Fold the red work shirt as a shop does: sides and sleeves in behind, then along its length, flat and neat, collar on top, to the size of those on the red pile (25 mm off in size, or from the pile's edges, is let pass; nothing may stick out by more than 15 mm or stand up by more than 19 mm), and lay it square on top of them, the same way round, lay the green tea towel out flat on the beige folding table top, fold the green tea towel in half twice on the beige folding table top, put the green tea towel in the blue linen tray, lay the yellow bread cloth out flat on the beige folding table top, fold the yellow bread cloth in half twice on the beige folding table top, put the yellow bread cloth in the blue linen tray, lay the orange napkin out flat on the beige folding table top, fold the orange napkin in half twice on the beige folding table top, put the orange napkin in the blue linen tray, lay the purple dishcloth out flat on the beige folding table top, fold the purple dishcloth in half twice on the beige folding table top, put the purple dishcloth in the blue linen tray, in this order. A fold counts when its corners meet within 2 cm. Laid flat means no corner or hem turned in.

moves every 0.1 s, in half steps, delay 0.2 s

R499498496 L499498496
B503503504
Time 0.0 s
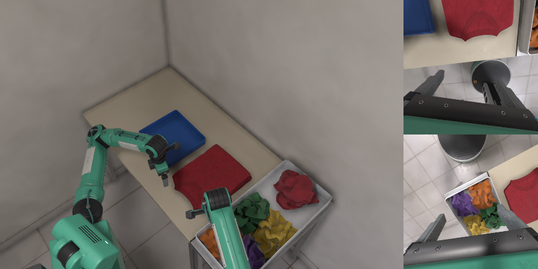C552 R510792372500600500460500592110e529760284 L453818444500600500540500408110e379803484

B510512514
R498500502 B520523528
B529534540
B535541549
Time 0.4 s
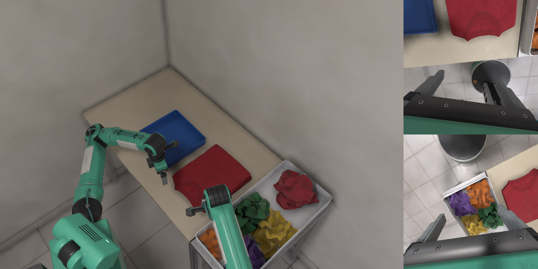C552 R510792377500600501457499590110e531760289 L450817447500600501543501410110e377803486

B538546555
B538547556
B535544552
L495496495 B530536544
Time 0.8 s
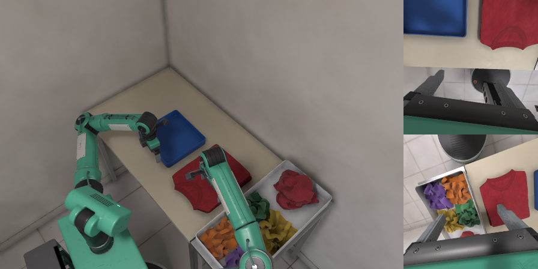C552 R506793418500600500445500583110e539760327 L438818478500600500555500417110e361803502

B523527533
B513515519
hold
hold
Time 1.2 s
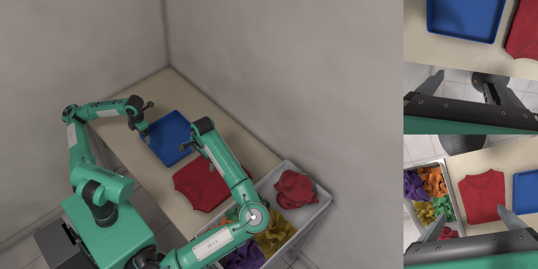C552 R498793447500600499436501576110e542759365 L423819499500600499564499424110e342803515

hold
hold
hold
hold
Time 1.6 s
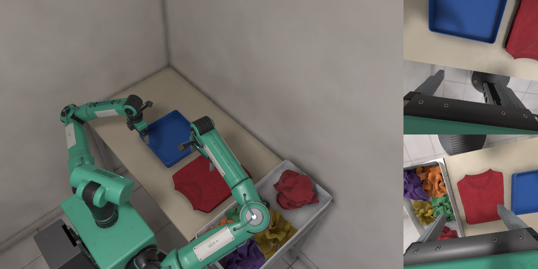C552 R498792447500600500435500576110e542760368 L422818498500600500565500424110e341803516

hold
hold
hold
hold
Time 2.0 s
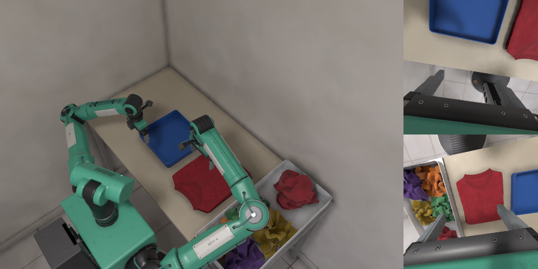C552 R498793447500600500435500576110e542760368 L422818499500600500565500424110e340803516

L506504501
L516512502500500500490e511498505
L533526506e519494507
L546536510500500500482
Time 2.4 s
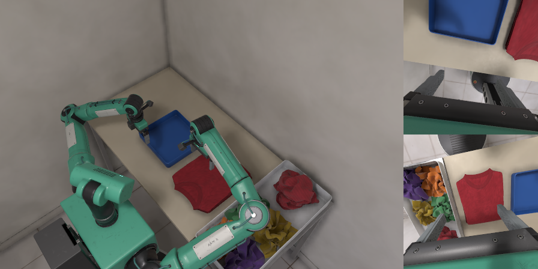C552 R498793447500600500435500576110e542760368 L424820500500600499565500424109e341803517

L560550512e542506514
L569558517502500500489
L573558518e554514515
L573560518500500498490
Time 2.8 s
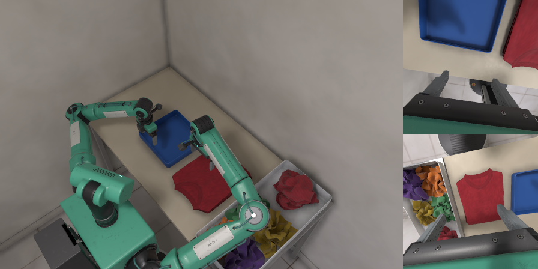C552 R498793447500600500435500576110e542760368 L434828502499600499565500424081e347803518

L573560516
L573562516502500500490
L575560518
L575560518502500498490
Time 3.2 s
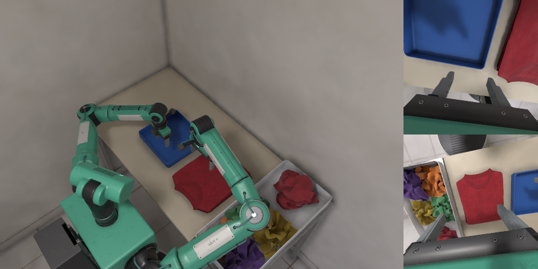C552 R498793447500600500435500576110e542759368 L451843507499600499565500424060e362809521

L573560518
L571560521500500498493
L565552519
L554544515502500500497
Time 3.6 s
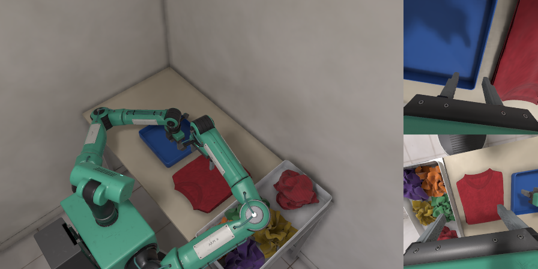C552 R498792447500600500435500576110e542759368 L465854511500600500565500424043e372814522

L539530507
L525516503
L510506501
Le506496503
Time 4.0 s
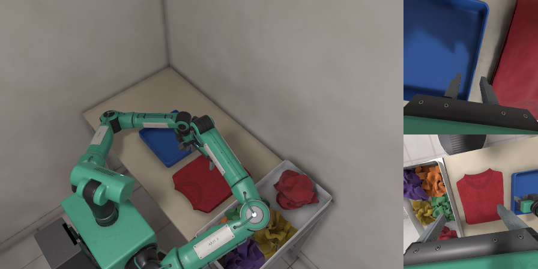C552 R498793447500600500435500576110e542759368 L475863514499600500565500424040e382819521

hold
hold
L501504496
L499516496500500500503
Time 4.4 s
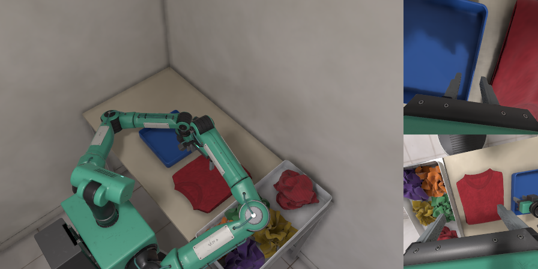C552 R498793447500600500435500576110e542760368 L476864514500600500565500424040e384819521

L499532496
L501544496500502500493
L501550496
L501548496
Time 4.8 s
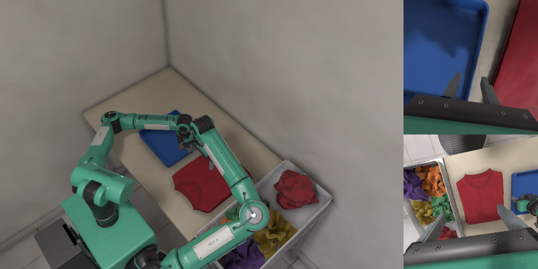C552 R498792447500600500435500576110e542760368 L476869514500600500565500424041e383820521

L499538496
L500524498
L500512498
hold
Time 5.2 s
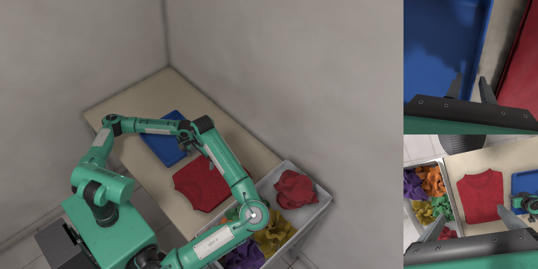C552 R498793447500600500435500576110e542760368 L476879514500600500564500423036e383825519

hold
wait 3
L499494496
hold
hold
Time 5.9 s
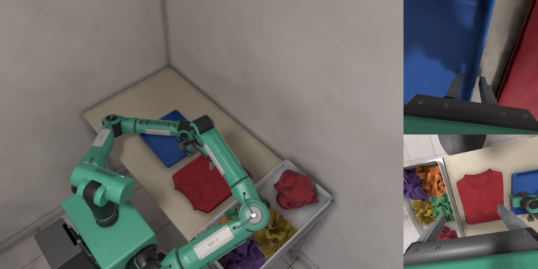C552 R498792447500600500435500576110e542760368 L476879514500600500564500423036e383825519

hold
L500498498500500500464
hold
hold
hold
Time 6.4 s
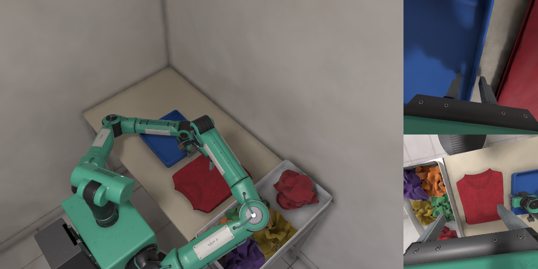C552 R498792447500600500435500576110e542760368 L476879514500600500564500423032e383825519

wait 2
L499494496
L499490496
L500486498
L500484498
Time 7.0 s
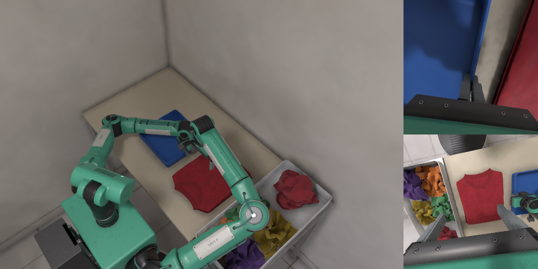C552 R498793447500600500435500576110e542760368 L476879514500600500564500423004e383825519

L500482498
L500484498
L500490498504500501500
L498492498
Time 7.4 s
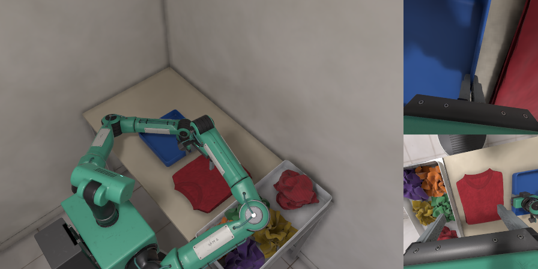C552 R498793447500600500435500576110e542760368 L476876514501600498564498423004e383825520

L498492498506500503500
hold
hold
L492494501
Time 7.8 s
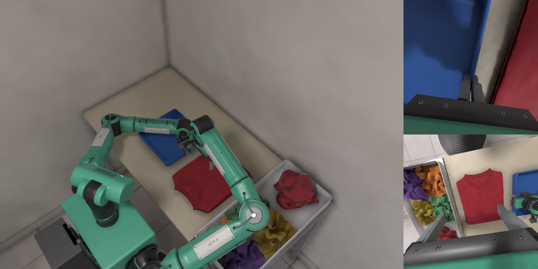C552 R498792447500600500435500576110e542760368 L476876514501600500564499423004e383824520

L485490506505500503500
L470484516
L459480524
L444482532e450480503
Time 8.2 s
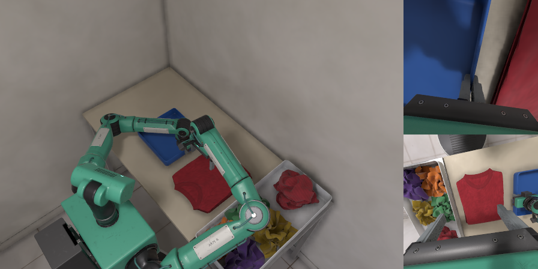C552 R498793447500600500435500576110e542760368 L475875515501600500564499423004e381824520

L434486533
L430488536503498506500
L430490536
L428492538
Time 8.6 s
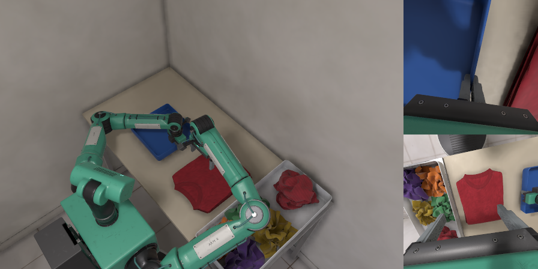C552 R498792447500600500435500576110e542759368 L463873522501600500564499423004e370820520

L426496536
L426496536
L428492538
L428494538
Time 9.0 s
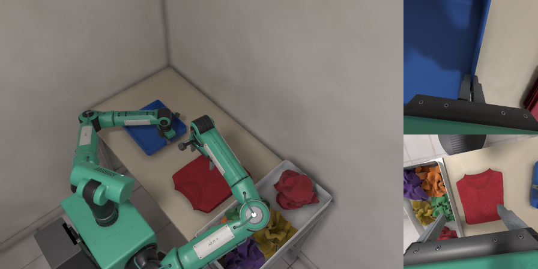C552 R498793447500600500435500576110e542759368 L446872531500600499564499423004e353816519

L428494536
L428494536
L430494536
L428496538
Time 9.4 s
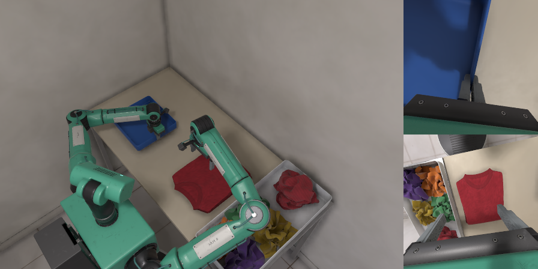C552 R498793447500600500435500576110e542759368 L433872538500600499564499423004e344813516

L428496538
L428494538
L428494536
L428494536
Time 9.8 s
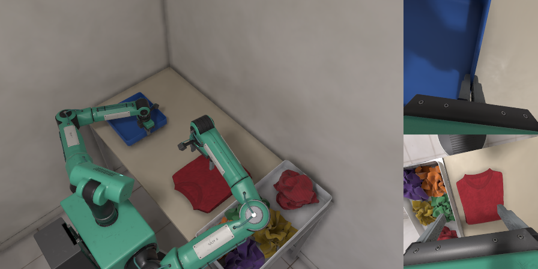C552 R498793447500600500435500576110e542759368 L418872546500600499564499423004e333808512

L428496538
L430498538
L432504537
L440508532507498505500
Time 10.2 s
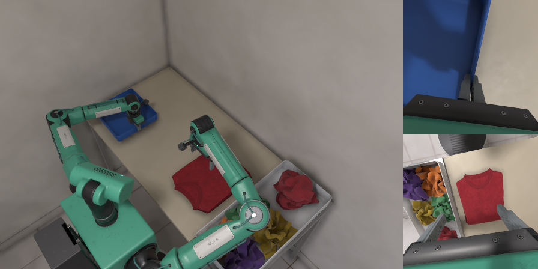C552 R498792447500600500435500576110e542759368 L402873555500600499564499423004e323803507

L451510527
L466508519
L479504509
L490500503505500505500
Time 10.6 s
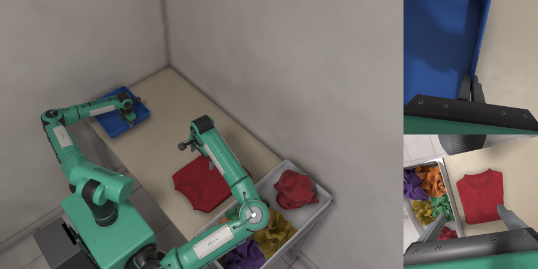C552 R498792447500600500435500576110e542759368 L392875561500600500565501424004e320801505

L496496501
hold
L500492498502500502500
hold
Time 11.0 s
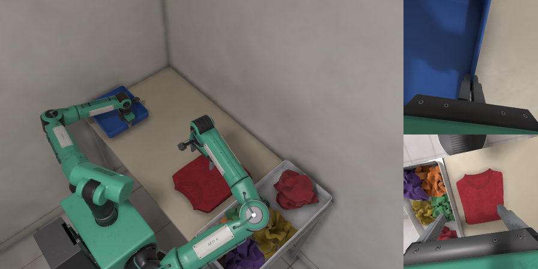C552 R498793447500600500435500576110e542759368 L390877562498600501565502424004e320801505

hold
hold
L500498498
L499500496
L497502496
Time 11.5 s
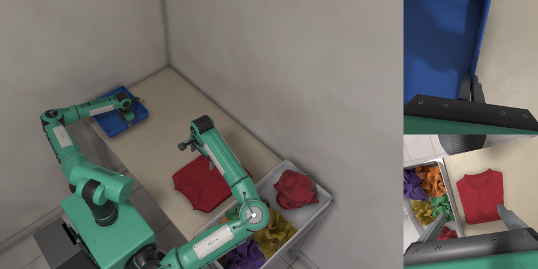C552 R498793447500600500435500576110e542759368 L391876562499600500565501424004e320801505

L498504498
L498506498
L500506498
L500504498
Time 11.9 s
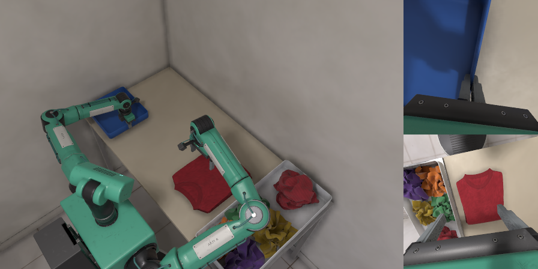C552 R498793447500600500435500576110e542759368 L390879562499600500565501424004e320801505

L500494498
hold
hold
hold
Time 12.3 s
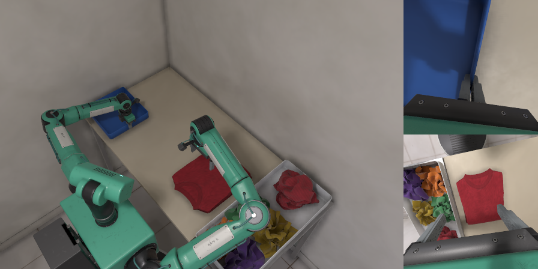C552 R498793447500600500435500576110e542759368 L391879562499600500565501424004e320801505

L497494496
hold
L498498498500500500531
hold
hold
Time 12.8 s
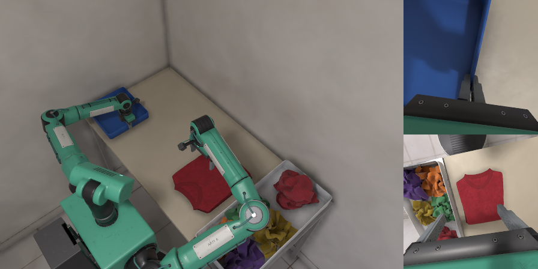C552 R498793447500600500435500576110e542759368 L391879562499600500565501424004e320801505

hold
hold
hold
R507500495e499496496 L499488496
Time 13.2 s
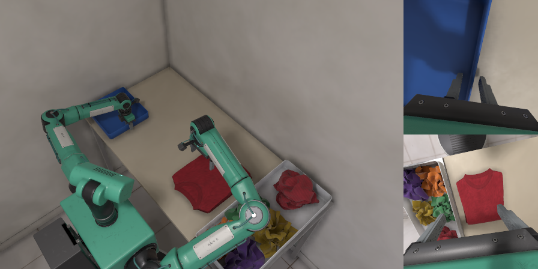C552 R498792447500600500435500576110e542759368 L390879562499600500565501424035e320801505

R519500491502500500496 L499478496
R541502488502500498500e511498476 L502460498
R560506484503500495493 L504444497
R578512483503500495500 L503432495
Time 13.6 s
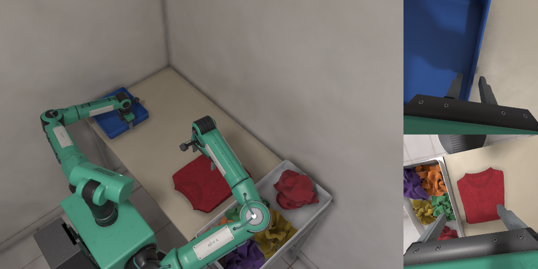C552 R501793447500600500435500576106e543759366 L390876562499600500565501424035e320801505

R588516482503500495497 L503428492500500500505
R595520485505502495500 L507428489
R593522487507502493500 L506436485
R592526492507500493500 L507446479
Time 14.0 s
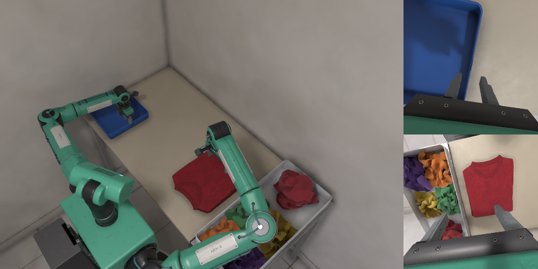C552 R520797444504600503436500576098e548763356 L391861561499600500565501424040e318798504

R590530494505500493495 L509454475500500500503
R590534496505500491500e513520474 L508458473
R589534498507500491500 L510460470500500500503
R589534498507500491500 L510462468
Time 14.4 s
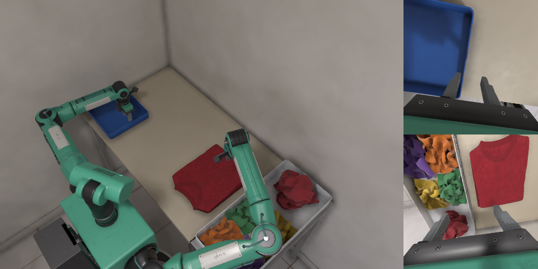C552 R540803443509599507436500577093e552768349 L393851557499600501564501424043e317796503

R588534496507500493496 L510462468500500500503
R590534496507500493500 L510462468
R592534496507500491497 L510462468
R591534498507500491500 L510462468
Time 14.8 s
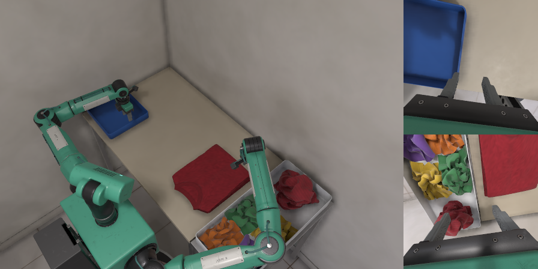C552 R556810443513599511436500576089e554772346 L395844551499600501565501424049e316795502

R591534498507500491500 L510462470500500500506
R591532498507500493500 L510462470
R591532498507500493496 L510462470
R590534496507500491500 L510462468498502498500
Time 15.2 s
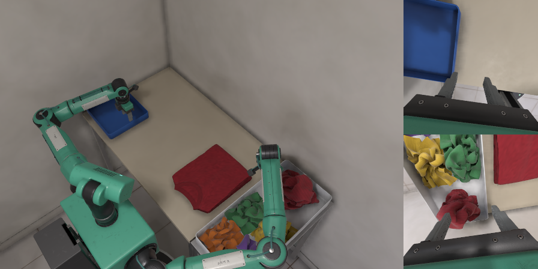C552 R575817443519597516435500576086e555777343 L397837546499600501565501424055e315795502

R588536496507500491500 L510462470498500498505
R578532497507500493500 L508466473500500500500
R566524499505500493497 L507470477
R544516500503500495507 L504480483
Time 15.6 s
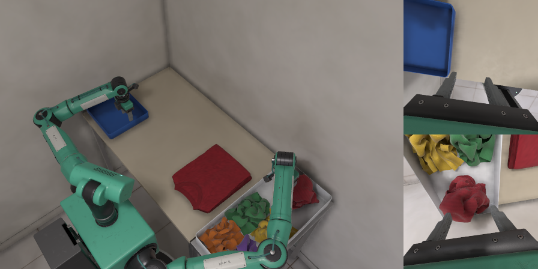C552 R594825443523595520435500576082e556782342 L399829540500600500564500424060e316795502

R526508498503500495500 L502486488
R512504498
hold
hold
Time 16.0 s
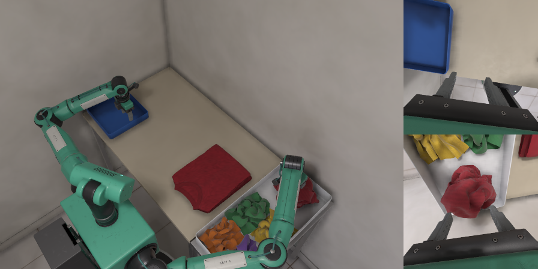C552 R603828443526594522435500576079e557785343 L400826537500600500564501423060e317795503

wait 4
R499496496
R499496494
hold
hold
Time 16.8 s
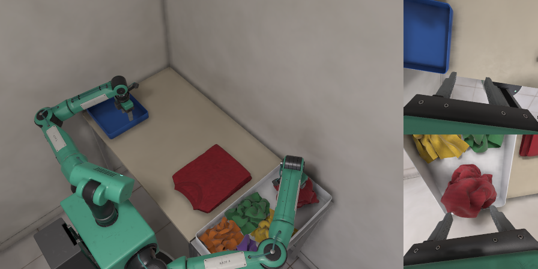C552 R603828443527594522435500576079e557785343 L400826537500600500564501423060e317795503

hold
R500504498
R502512500500500500497
R504526501500500500507
R506540503500500500496
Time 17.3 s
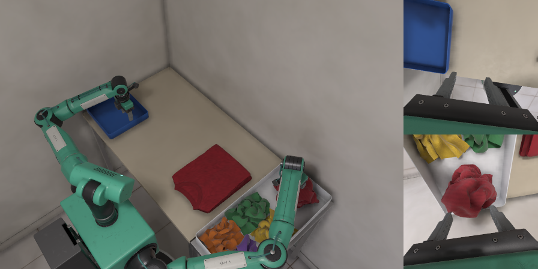C552 R603828443527594522435500576079e557786343 L400826537500600500564501423060e317795503

R508552503
R511560505500500500497
R511562507
R511564507
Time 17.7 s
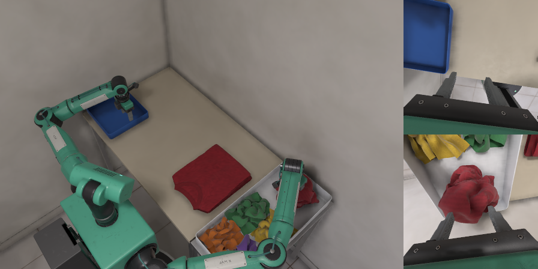C552 R605838444526594522435500576070e557791345 L400826537500600500564501423060e317795503

R513564508
R514564510
R513556508
R511546507
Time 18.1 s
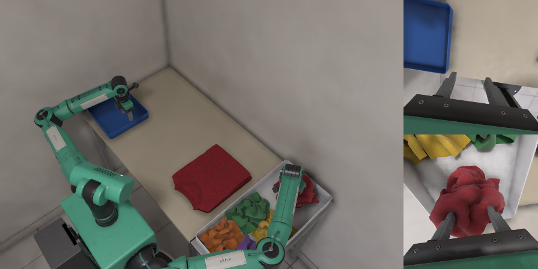C552 R607850446526594522435500576070e556796348 L400826537500600500564501423060e317795503

R506532503
R504518501
R504508497
hold
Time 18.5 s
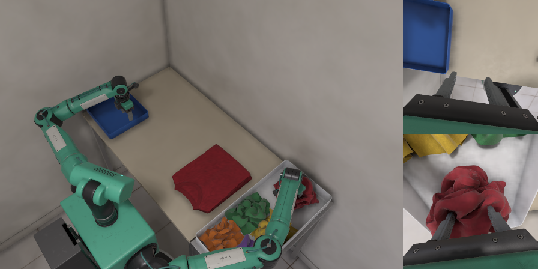C552 R610861448526594522435500576070e555801352 L400826537500600500564501423060e317795503

hold
hold
R498498498500500500490
R498498498500500500490
R500498498500500500490
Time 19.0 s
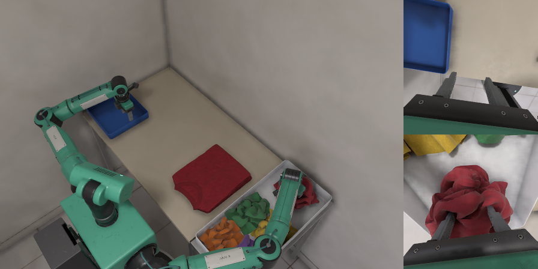C552 R610862448526594522435500576070e555802352 L400826537500600500564501423060e317795503

R499500496500500500490
R499500496502500500490
R499500496502500500490
R500498498500502500490
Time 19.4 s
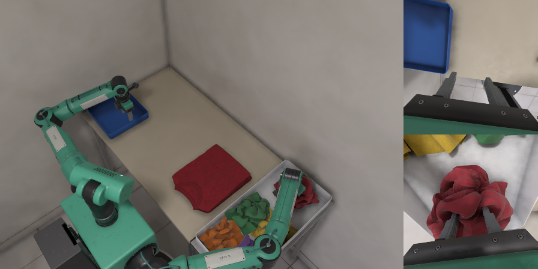C552 R610862448526594522435501576050e555801352 L400826537500600500564500423060e317795503

R500498498500500500490
R500498498500500500490
R499500496500500500490
R499500496500500500490
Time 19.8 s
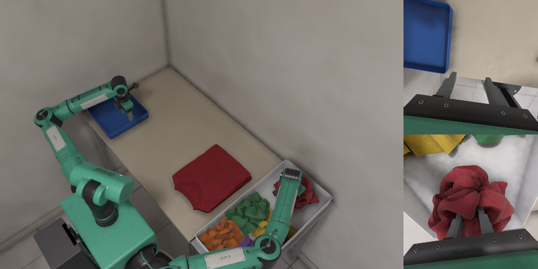C552 R610862448527594522435500576023e555801352 L400826537500600500564500423060e317795503

R499498496500500500490
R500498498500500500493
R500498498500500500494
hold
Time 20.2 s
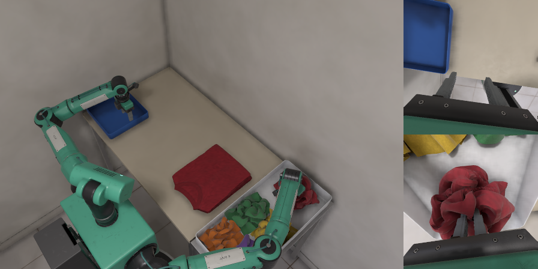C552 R610862448527594522435500576012e555801352 L400826537500600500564501423060e317795503

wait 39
R499490496
R497476494502500500500
R493454493
R490436489502500498500e504464487
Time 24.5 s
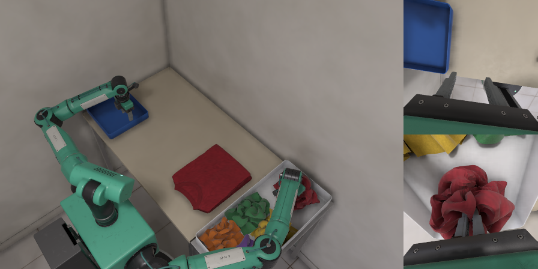C552 R610861448526594522435500576008e555801351 L400826537500600500564501423060e317795503

R490418489502500498500
R490408489504500497500
R489406491503500495500
R489404493505500493500
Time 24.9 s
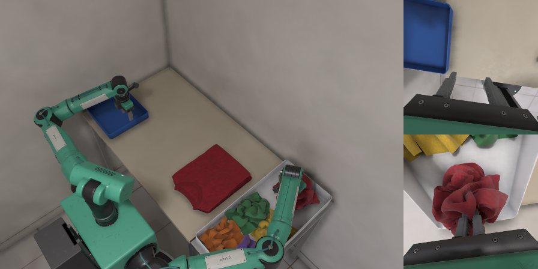C552 R608847447528593523436500576008e556792347 L400826537500600500564501423060e317794503

R491404493505500493500
R491404493507500493500
R489404493507500493500
R489404495507500491500
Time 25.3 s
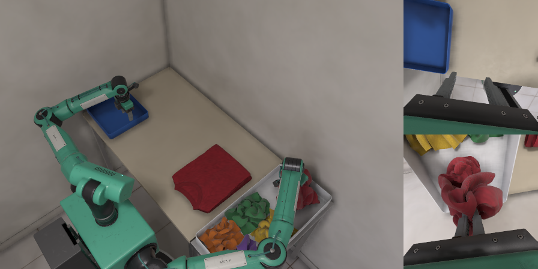C552 R606830446532591526436500576008e557786344 L400826537500600500564500423060e317794503

R491402495507500491500
R489402495507500491500
R489406493507500493500
R489408493507500493500
